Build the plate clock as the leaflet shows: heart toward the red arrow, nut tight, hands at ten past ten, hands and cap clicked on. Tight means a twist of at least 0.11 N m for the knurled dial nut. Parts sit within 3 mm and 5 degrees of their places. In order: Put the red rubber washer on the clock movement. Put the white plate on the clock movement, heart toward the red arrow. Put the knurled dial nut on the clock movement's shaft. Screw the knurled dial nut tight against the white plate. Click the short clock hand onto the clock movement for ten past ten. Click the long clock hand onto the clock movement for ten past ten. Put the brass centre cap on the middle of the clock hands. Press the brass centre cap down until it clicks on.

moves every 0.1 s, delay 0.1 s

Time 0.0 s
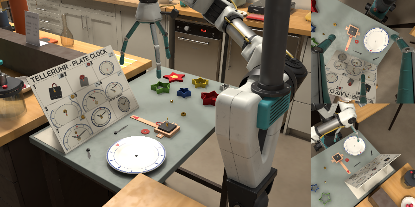C529 R493605501500600500433500426175t500404700i583548700m417548700e556572549

R500499498
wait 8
R500500499
R500505500500498500500t500506500i495497500m505497500e507498502
R499512502501495500500t500512500i490494500m510494500e513496504
R498523504501490500500t500512500i490494500m510494500e517495505
R496533507500486500500t500511500i491495500m509495500e519497506
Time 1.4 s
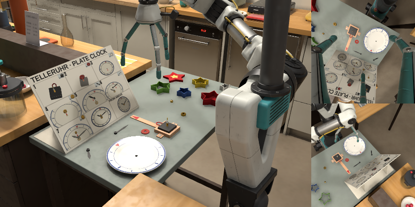C529 R493607501500600500435500424160t500414700i575543700m425543700e558570549

R495543510500483500500t500511500i490495500m510495500e522498507
R495549512500481500500t500511500i491495500m509495500e521502508
R495553512500479500500t500511500i491495500m509495500
R495553512500478501500t500511500i491494500m509494500
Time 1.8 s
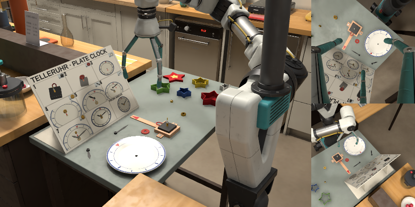C529 R491622505501600500451501413132t500428700i563537700m437537700e564571551

R495554513500478501500t500511500i491494500m509494500
R495554513500479500500t500511500i490494500m510494500
R495554513500479500500t500511500i490495500m510495500
R494554512500479500500t500511500i490495500m510495500
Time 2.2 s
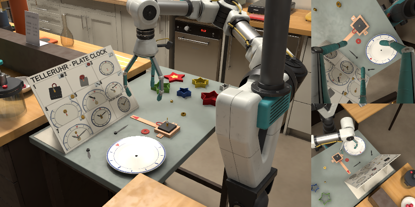C529 R490640510500600500474500403103t500443700i551529700m449529700e565581555

R495555512500480500500t500512500i490494500m510494500
R495555510500482501500t500512491i490494497m510494497
R496555508501485501500t500512480i490494487m510494487
R497555506501488501500t500512470i490494476m510494476
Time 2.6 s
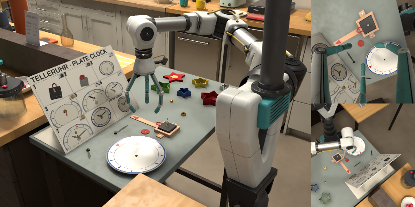C529 R488658514500600500496500400070t500460694i537521697m463521697e565591556

R498552504501492500500t500509479i490494473m510494473
R499547502500495500500t500504490i498499487m503499487
R500537500t500501498i498499492m502499492
R500527499t500504498i496498496m504498496
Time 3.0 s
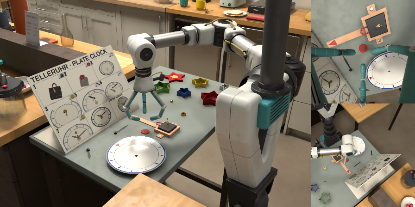C529 R487675516500600500506500400047t500471668i527515671m474515671e565599557

R501515499t500500499i499499497m500499497
R500507499t500499500i500500499m499500500
Ri501501501
hold
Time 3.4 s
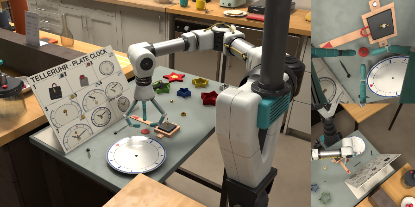C529 R487681516500600500506500400044t500472667i524514667m475514667e565601557

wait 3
R500498498
R500497497
hold
hold
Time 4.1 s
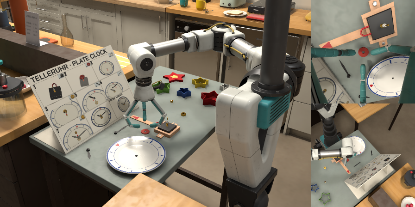C529 R487681515500600500506500400044t500471667i525514668m475514668e565601557

hold
R500506499
R500514499
R501520499
R500520499
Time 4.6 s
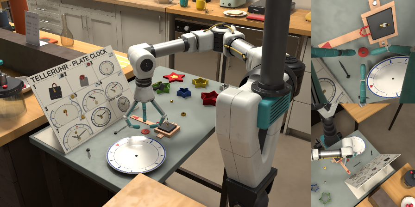C529 R487683515500600500506500400044t500471667i525514668m475514668e565603557

R500516499
R500513499
hold
hold
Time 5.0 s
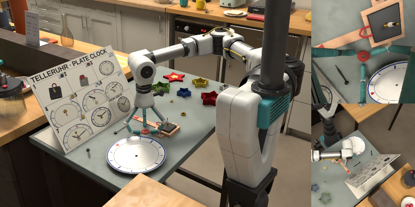C529 R487689516500600500506500400044t500472667i525514668m475514668e565605557

hold
Rt500504501i496497500m505498500
hold
Rt500504501i496497500m504498500
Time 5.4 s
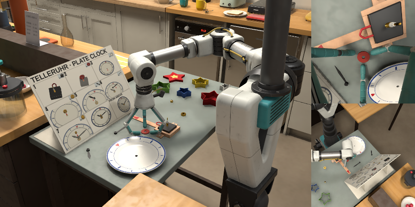C529 R487689516500600500506500400039t500474667i522513668m478513668e565605557

Rt500504501i495498500m504497500
Rt500504500i495498500m504497500
Rt500505500i495497500m504497500
Rt500505501i501500500m500501500
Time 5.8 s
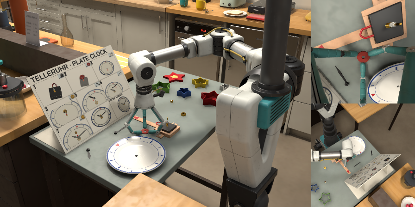C529 R487689516500600500506500400029t500479667i518510668m482510668e565605557

Rt500501500i498499499m503499499
Rt500502498i494497497m506497497
hold
hold
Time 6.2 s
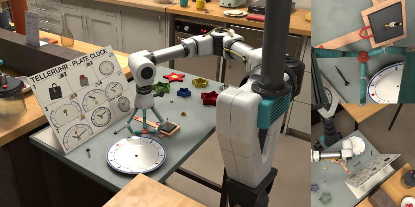C529 R487689516500600500506500400027t500480666i517510667m482510667e565605557

hold
R500497498
R500492498
R500484498
R500475499t500502499
R501462499
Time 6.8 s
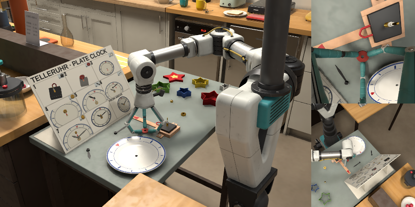C529 R487687515500600500506500400026t500480666i517509667m482509667e565604557

R502452499500498500500
R508452499500488500500
R516460499500477500500
R524475500500466500500
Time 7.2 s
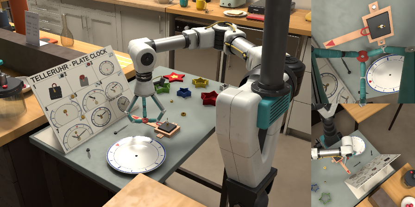C529 R488672516500600500513500401026t500481666i517509667m482509667e568597558

R528487501500460499500
R530495501500457499500
R530498501500456499500e528501505
R530499501500456500500e530499504
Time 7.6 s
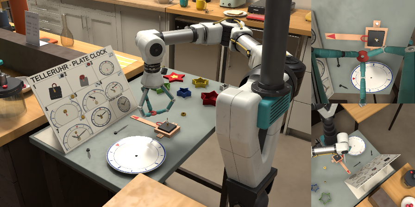C529 R496668516500600500549500413026t500481666i517509667m482509667e574597559

R529499501500457500500
R526502501500462500500
R521506500500469499500
R514510499500480499500
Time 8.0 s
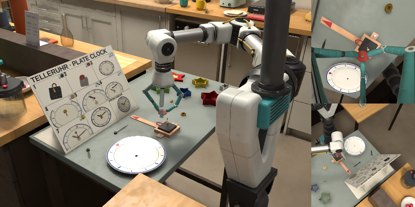C529 R507668517500600500587500450026t500481666i517509667m482509667e585597560

R507511499500489499500
hold
hold
hold
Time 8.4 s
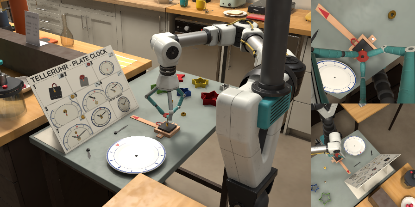C529 R509672517501600500593499462026t500481666i517509667m482509667e586599560

hold
R501505498501500501500
R501511497
R501516497
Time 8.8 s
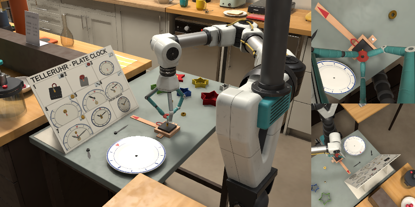C529 R510673517500600500593500462026t500480666i517509667m482509667e586599561

R500517498
R500515498
R500514499
R500512499
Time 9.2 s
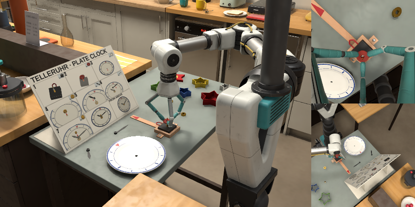C529 R509678517500600500593500462026t500480666i517509667m482509667e586601561

R500510499
R500509499
R500508499
hold
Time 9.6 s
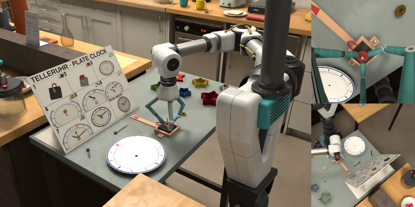C529 R510682517500600500593500462026t500480666i517509667m482509667e586603561

R500502498
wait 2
Rt500501500i498499499m502499499
Rt500500501i500500501m500500501
Rt500499500i501501500m499501500
R500498499t500498500i502501500m498501500
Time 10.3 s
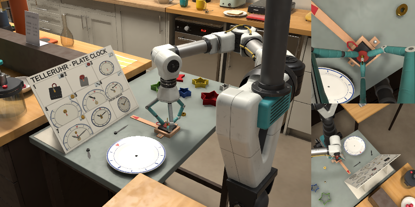C529 R509683517500600501593500462026t500481666i517509667m482509668e586604561

R500490499t500497500i503502500m497501500
R500480498500500501500t500496500m497502500
R498465495500496501500t500494501i506504500m495503500
R496456491500491501500t500495501m496503500e496480499
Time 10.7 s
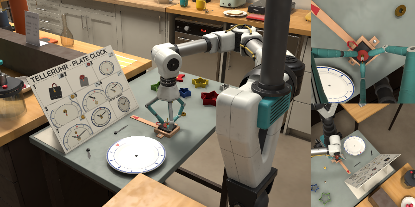C529 R509680517499600500593501463034t500476666i520511667m479511668e587602561

R489461481500479500500e482482498
R482475471500467500500m499501500e471487497
R478489464501459500500t500499501
R476495462501456500500
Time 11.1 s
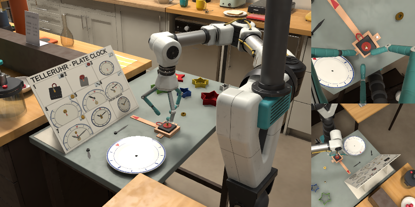C529 R506669511499600500599501487043t500472667i525514667m476514668e578597560

R476498462500455500500
R476499462500455500500
R475499462499455500500
R475499462500454501500
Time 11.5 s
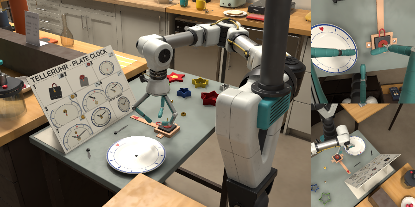C529 R498668499499600500593501538044t500472668i525514667m475514668e563597556

R475499461499454501500
R476499461500454501500e462500484
R476499462499455500500e462500482
R476500462500455500500
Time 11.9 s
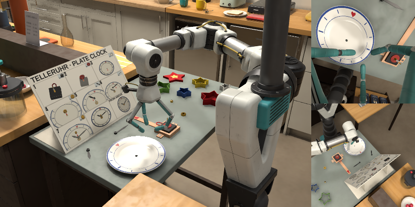C529 R489668486499600499561502579044t500472668i525514667m475514668e549597551

R477504463499456500500
R479508465499459501500
R484514474499470501500
R490518484500481501500
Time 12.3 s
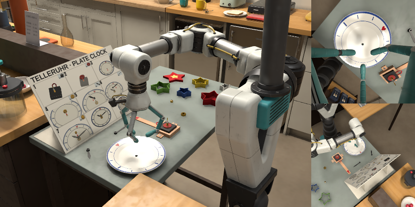C529 R483669476500600498522502598044t500472668i525514667m475514668e539598545

R496514492
R499508496
hold
hold
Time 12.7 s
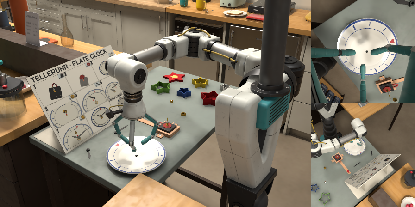C529 R480674472500600498505502600044t500472668i525514667m475514668e535601543

hold
Ri500500501
R500499499t500488509i510506509m490506509
Rt500457521i536521521m464521521
Rt500426518i556533519m444533519
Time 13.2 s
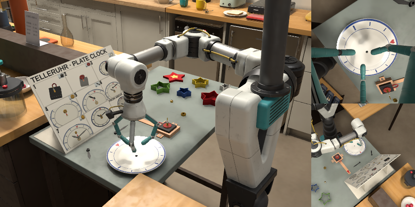C529 R480674472500600498505502600061t500462675i532518675m468518675e536602543

Rt500426503i561535504m438536504
Rt500457494i539523495
Rt500481494i524514493m476514493
Rm490506496
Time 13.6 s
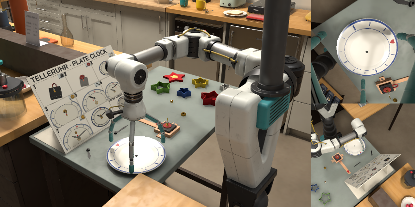C529 R480674472500600498505502600175t500382685i600558685m400558685e536602543

hold
R500500499
R500506499
R500513499
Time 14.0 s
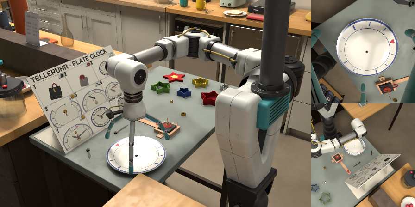C529 R480675472500600498505502600175t500376683i608563682m392562682e536602543

R500518498
R500519498
R500516498
R500512499
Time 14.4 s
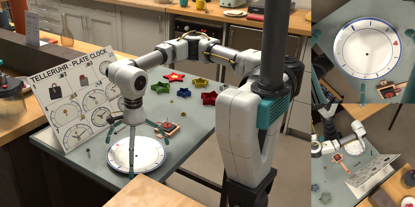C529 R480681472500600498505502600175t500376683i608563682m392562682e535605543

R500507499
hold
hold
hold
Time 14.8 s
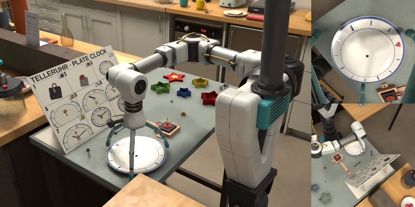C529 R480683472500600498505502600175t500376683i608563682m392562682e536606543

hold
Rt500506502i495497502m505497502
hold
Rt500506503m505497503
Rt500505503i497498502m505497504
Rt500505503i496497503m505497504
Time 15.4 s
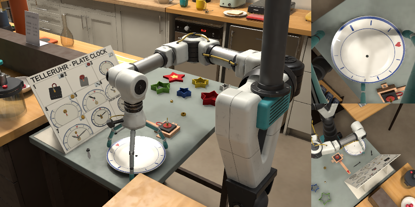C529 R480683472500600498505502600175t500383686i603560684m398559685e536606543

Rt500506504m501500500
Rt500505504i495497504
Rt500504503i499500500
Rt500504503
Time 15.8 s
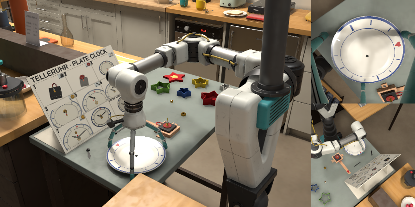C529 R480683472500600498505502600175t500390691i600557687m399559685e536606543

Rt500505503i500500499m500499500
Rt500504503m500499500
Rt500504503i501500500m500500501
Rt500504503m500500501
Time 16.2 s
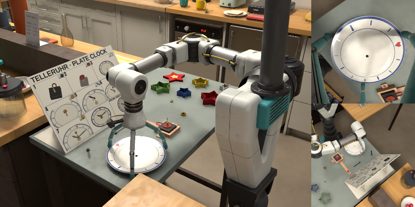C529 R480683472500600498505502600175t500396695i600558686m398558685e536606543

Rt500505503
Rt500506503m501500500
R500500499500500500500t500507503
Rt500507502
Rt500507501
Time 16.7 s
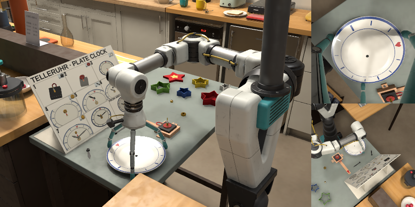C529 R480683472499600497505503600175t500401698i601558686m398559685e536606543

Rt500505501
Rt500506501
Rt500508503i493496504m507496504
Rt500521506i478488510m522487510
Rt500534506i463479512m537479513
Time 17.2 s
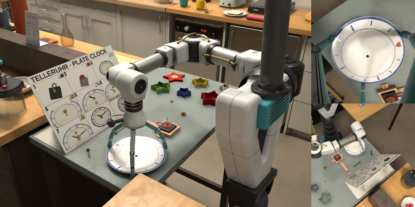C529 R480683472499600497505503600175t500406699i600557687m399558686e536607543

Rt500538506i459477513m541476514
R501500500m541477513
R501498500t500534506m542476514
R501496500m542476513
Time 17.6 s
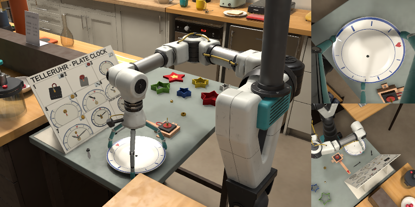C529 R480682472499600497505503600175t500409700i598557688m400558686e536606543

R500494500
R500493499m541477513
hold
R500495498
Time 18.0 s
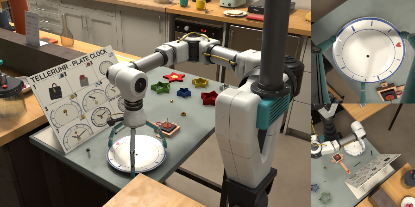C529 R480681472500600497505503600175t500410700i598557688m400558686e536606543

hold
hold
hold
R500493498
R500488498i459478512m542478513
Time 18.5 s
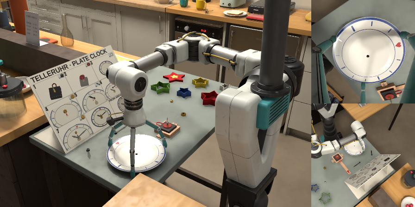C529 R480681472500600497505503600175t500410700i598557688m400558686e536605543

R500477498
R501469500
R505458506
R511452514
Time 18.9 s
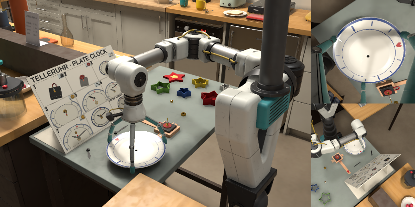C529 R480674472500600497505503600175t500410700i598557687m401559686e536601543

R522461529
R533477543e551489528
R540490554500499499500e564497532
R542496558i458479513e571502531
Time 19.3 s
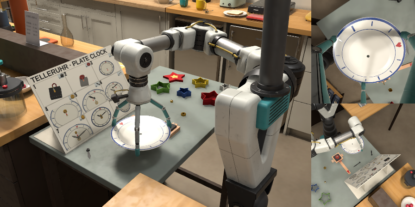C529 R487663482499600497505503600175t500410700i598557687m401559686e551596551

R543497559e573503526
R542498557501499499500e573504521
R538499551e566505515
R532502542e557504510
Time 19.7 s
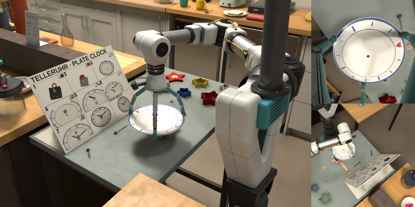C529 R501663502499600497504503600175t500411700i598558687m400559686e574597559

R522505528
R512507516
R505505506t499531505m543477514
hold
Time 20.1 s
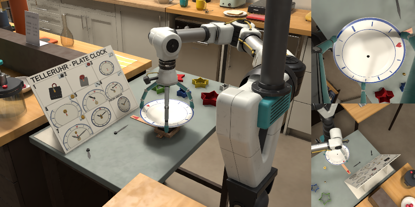C529 R509665512500600497503503600175t500411700i598558687m400559686e584599560

hold
R500498499
hold
Rt499531505i458478513m544478514
R500500499
R500506498
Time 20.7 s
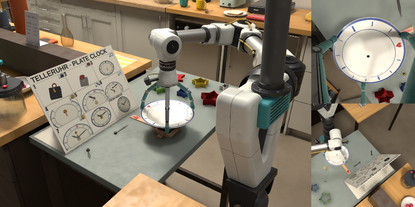C529 R509665513500600497504503600175t500411700i598558687m401560686e584599560

R500511498500499500500
R500515498
R500515498
R500513498
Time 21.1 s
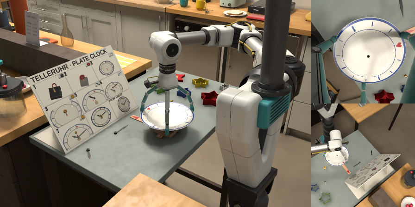C529 R509670513500600497503503600175t500411700i598558687m401560686e584601560

R500511499501500501500
R500509499t499530505i457479513m544477514
R500508499
R500507498
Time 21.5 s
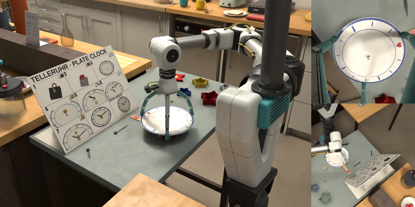C529 R509674513500600497503503600175t500411700i598559687m401560686e584603560

R500505498
hold
hold
hold
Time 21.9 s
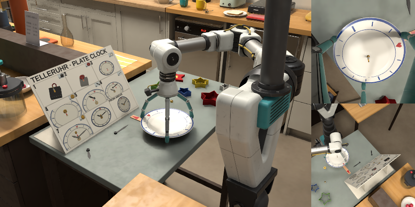C529 R509676513499600497503503600175t500411700i598559687m401560686e584604560

R500500498t499522504i468484511m534484512
Rt500507502i489495505m511495505
Rt500499500i501500500m499500500
R500499499501500500500i501500499m499500499
R500498499t500498500i501500499m499500499
R500497499i501501499m498501499
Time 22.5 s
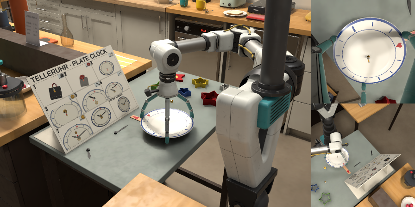C529 R508676513499600498503502600175t500409700i600560686m398561684e584604560

R500492498501500500500t500493499i505503497m495502498
R500485498t500482491i506503497
R500475498501500500500t500472484i505501498m497500499
R500468498501500500500t500476486
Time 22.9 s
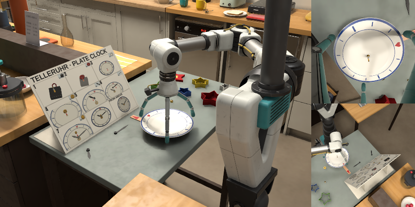C529 R508674513499600499503501600175t500394694i606563683m394563682e584602560

R500468498
R500473499501500499500
R501483499501500499500
hold
